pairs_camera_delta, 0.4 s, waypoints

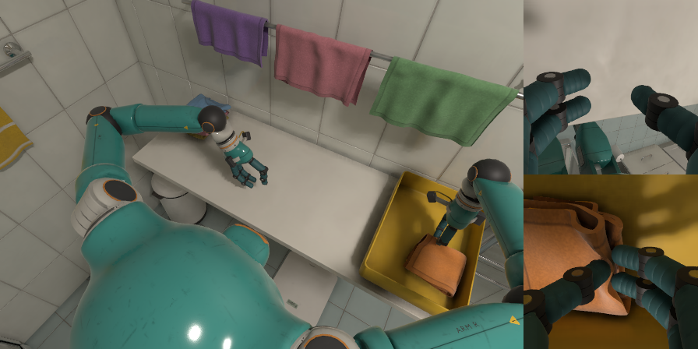R 479 171 793, -1 72 69, 61 -54 58, 0, tips 0 -9 144, 12 9 146, -12 8 146. L -14 19 887, 48 67 57, 78 -3 -62, 30, tips 0 24 146, 12 -23 147, -12 -23 147. Base. Camera 1667, -2 -61 -79

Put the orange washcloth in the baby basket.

R: position x=-35 y=-13 z=-93 rotation rx=+9.8 ry=+3.7 rz=-6.0 grip=+1 thumb thumb_x=+0 thumb_y=+8 thumb_z=-3 index index_x=+0 index_y=-7 index_z=-3 middle middle_x=+0 middle_y=-7 middle_z=-2 | L: position x=+0 y=+0 z=+0 rotation rx=+0.0 ry=+0.0 rz=+0.0 grip=-1 thumb thumb_x=+0 thumb_y=+0 thumb_z=+0 index index_x=+0 index_y=+0 index_z=+0 middle middle_x=+0 middle_y=+0 middle_z=+0 | base forward=+0 left=+0 turn_left=+0.0
